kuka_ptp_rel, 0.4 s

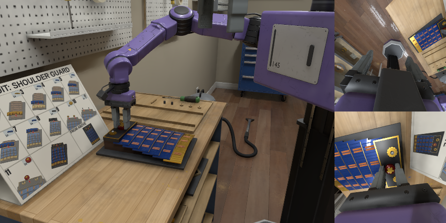R joints 103 35 54 74 88 78 -42, 597 -255 77, 0 0 -100, 78 -62 0, 29. L joints 165 8 22 85 19 -102 53, 485 157 434, 0 0 -100, 0 -100 0, 94. Torso joints 740. Base. Camera 762 610 462, -34 -87 -36, -93 36 1

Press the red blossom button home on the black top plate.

R: PTP_REL {A1 -0.33, A2 0.03, A3 -0.01, A4 -0.14, A5 0.01, A6 -0.30, A7 0.00}
R: GRIP(18.4)
L: PTP_REL {A1 -0.11, A2 -0.11, A3 0.04, A4 -0.16, A5 0.06, A6 -0.07, A7 0.06}
